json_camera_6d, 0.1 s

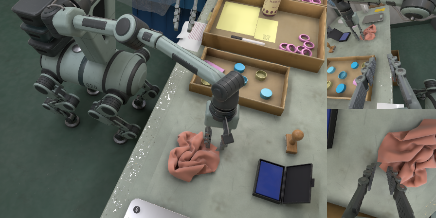R 155 101 831, 3 63 78, -98 -12 14, 29. L 66 -279 929, -15 99 -7, -98 -15 11, 32. Camera 1500, 0 -60 -80
{"right": {"position": [0.155, 0.101, 0.831], "rotation": [-0.182, 0.768, -0.614, -0.983, -0.123, 0.137], "gripper": 0.029}, "left": {"position": [0.066, -0.279, 0.929], "rotation": [-0.095, -0.086, -0.992, -0.984, -0.145, 0.107], "gripper": 0.032}}

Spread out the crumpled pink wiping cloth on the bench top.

{"right": {"position": [0.156, 0.103, 0.834], "rotation": [-0.183, 0.769, -0.613, -0.983, -0.124, 0.138], "gripper": 0.000}, "left": {"position": [0.066, -0.279, 0.929], "rotation": [-0.094, -0.086, -0.992, -0.984, -0.146, 0.106], "gripper": 0.032}}
